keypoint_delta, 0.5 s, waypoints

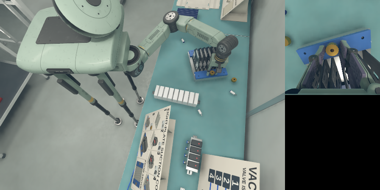R 330 870 502, 0 100 -1, -98 0 21, 36. Base. Camera 947, -12 91 39, 99 13 0

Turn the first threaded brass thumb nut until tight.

R500489496506499511494499489 B500500500
